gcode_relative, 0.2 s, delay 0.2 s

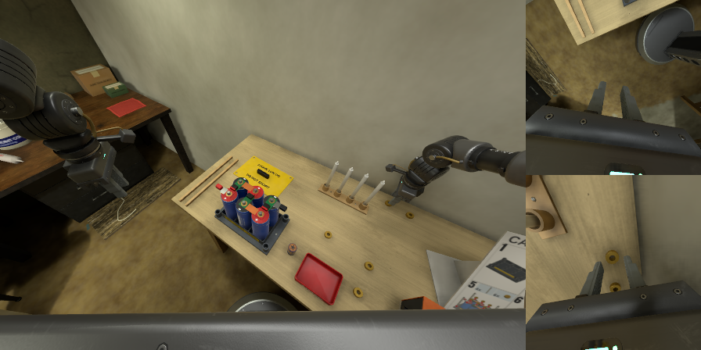R 526 -557 50, 8 -6 -100, 81 -58 10, 38. L 405 369 303, 0 0 -100, -94 -35 0, 27. Base. Camera 127 -1 677, 65 -1 -76, -1 -100 0

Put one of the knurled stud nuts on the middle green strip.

T1 G91 G1 X-0.4 Y0.0 Z-5.7
